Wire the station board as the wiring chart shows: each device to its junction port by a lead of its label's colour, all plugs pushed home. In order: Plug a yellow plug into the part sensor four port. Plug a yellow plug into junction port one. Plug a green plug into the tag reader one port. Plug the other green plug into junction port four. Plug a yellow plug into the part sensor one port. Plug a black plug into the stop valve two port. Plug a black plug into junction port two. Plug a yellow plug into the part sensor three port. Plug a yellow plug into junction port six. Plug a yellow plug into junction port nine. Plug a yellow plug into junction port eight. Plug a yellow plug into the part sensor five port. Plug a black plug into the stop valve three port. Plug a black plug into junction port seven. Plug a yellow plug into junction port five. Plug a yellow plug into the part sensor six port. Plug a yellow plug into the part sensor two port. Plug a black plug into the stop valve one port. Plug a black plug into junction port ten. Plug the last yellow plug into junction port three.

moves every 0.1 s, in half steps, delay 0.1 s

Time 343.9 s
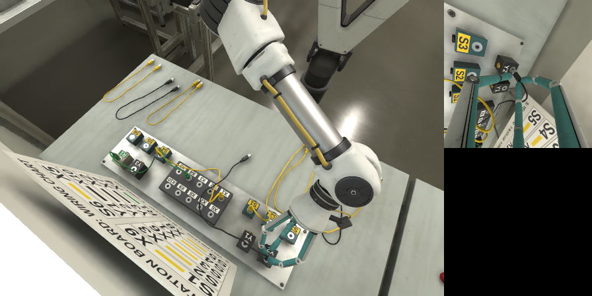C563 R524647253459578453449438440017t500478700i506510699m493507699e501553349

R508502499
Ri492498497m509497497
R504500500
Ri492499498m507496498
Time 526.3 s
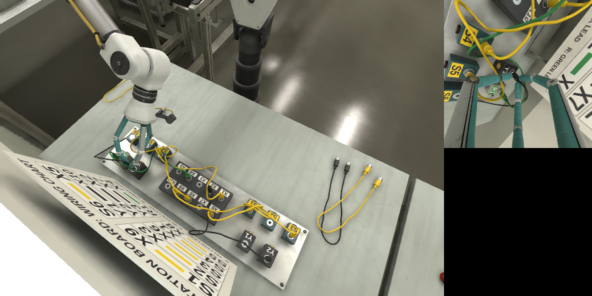C563 R425648315465574443465433434015t500478699i508505700m491505701e399549414

Ri503502499m497502499
Ri503502500m497502500
Rm498501500
hold
hold
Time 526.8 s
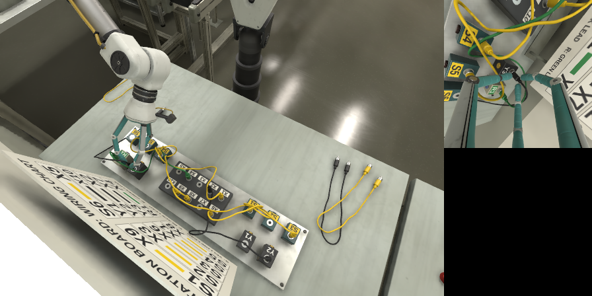C563 R425648315465574443465433434021t500478699i512507700m487508700e399549414

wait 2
R507482507
R511464515
R515436530504500496500
R516420540509502493500
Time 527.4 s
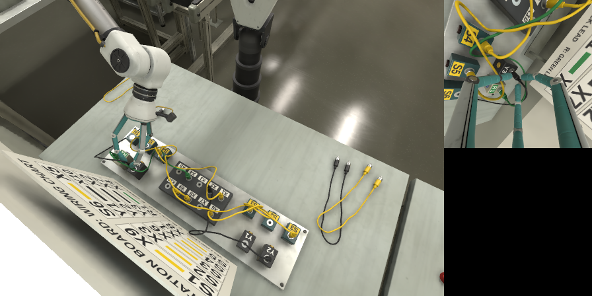C563 R425646316465574443465433434022t500478699i513507700m487508700e399547414

R514418544520504486500e487448545
R512426543530504479500
R508438541537504476500
R506448543539504472500
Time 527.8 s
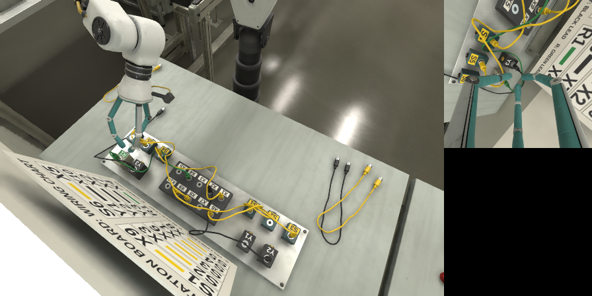C563 R427634324469581451460442429022t500478699i513508700m487508700e397539421

R503456547539506472500
R501462550537506472500
R499474554537504472500
R498486558537504472500
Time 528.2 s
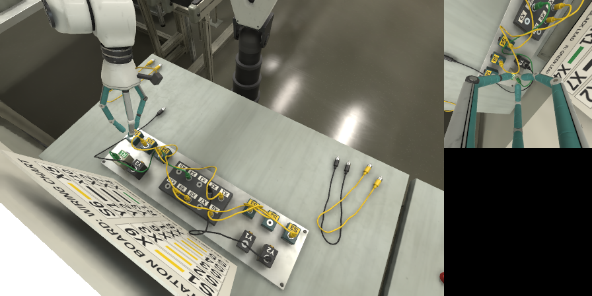C563 R428627333482594471450466420022t500478699i513508700m487508700e395537426

R496500558539504472500
R494510558539506472500
R494520556539506472500e490532499
R495530554539506472500e492536495
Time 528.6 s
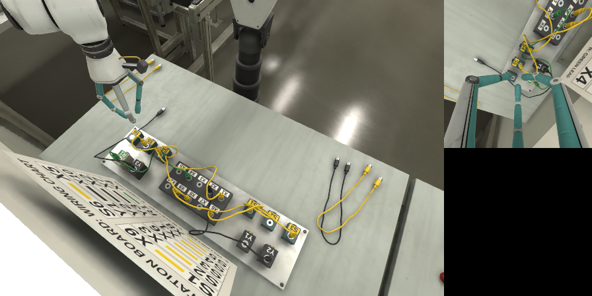C563 R429627344498600493445493417022t500478699i513508700m487508700e393541428

R497536548537504472500
R498544544537504472500
R498546540537504472500
R498552538539504474500
